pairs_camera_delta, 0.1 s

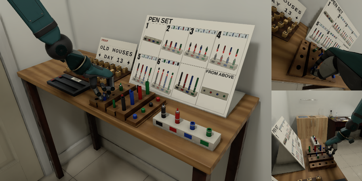R -111 19 813, 7 87 48, 90 -26 35, 1, tips 15 35 124, 16 58 126, 7 44 69. Camera 1257, -7 -87 -48

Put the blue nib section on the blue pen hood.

position x=+0 y=+0 z=+0 grip=-1 thumb thumb_x=+1 thumb_y=+14 thumb_z=-5 index index_x=+2 index_y=-15 index_z=-5 middle middle_x=+0 middle_y=+0 middle_z=-3
